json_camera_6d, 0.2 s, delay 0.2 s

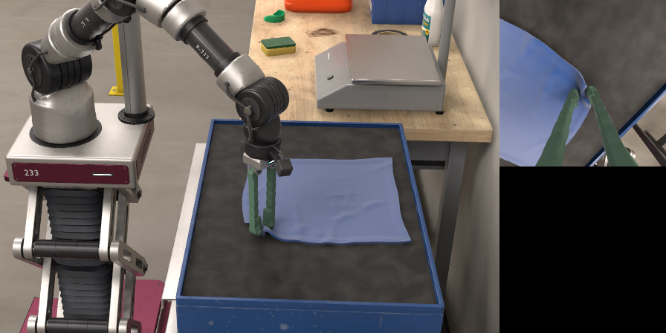R 24 110 1613, 1 87 50, -73 34 -59, 16. Camera 1889, 0 -86 -51
{"arm": {"position": [0.024, 0.110, 1.613], "rotation": [0.682, 0.361, -0.636, -0.732, 0.344, -0.589], "gripper": 0.016}}

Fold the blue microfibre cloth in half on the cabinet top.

{"arm": {"position": [0.024, 0.112, 1.614], "rotation": [0.682, 0.361, -0.636, -0.731, 0.346, -0.588], "gripper": 0.001}}
